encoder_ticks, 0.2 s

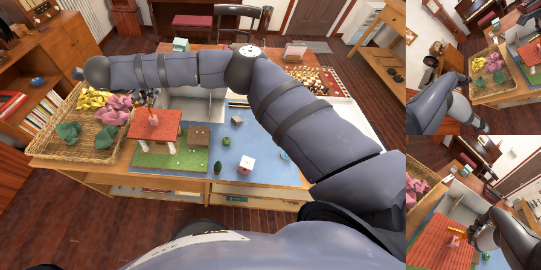R joints 89 -7 -92 73 52 -100 102, 572 99 303, 3 -6 -100, 91 -42 5, 1, tips 15 37 124, 24 51 126, 6 55 125, -10 42 56, -22 42 51. L joints 6 73 39 117 80 -103 16, 398 463 464, 0 0 -100, -100 0 0, 96, tips 15 12 123, 21 -106 124, 4 -106 125, -13 -107 122, -28 -104 102. Torso joints 834. Base. Head -11 56. Camera 120 -14 713, 55 -11 -83, -20 -98 0
3059,1963,997,2878,2634,916,3208,1,15,37,124,24,51,126,6,55,125,-10,42,56,-22,42,51,2120,2873,2487,3383,2954,879,2232,96,15,12,123,21,-106,124,4,-106,125,-13,-107,122,-28,-104,102,834,0,0,2048,1917,2686

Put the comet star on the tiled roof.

3058,1963,997,2877,2633,916,3208,0,18,50,120,23,48,124,6,51,123,-11,42,57,-21,41,52,2120,2873,2488,3383,2954,879,2232,96,15,12,123,21,-106,124,4,-106,125,-13,-107,122,-28,-104,102,834,0,0,2048,1917,2686
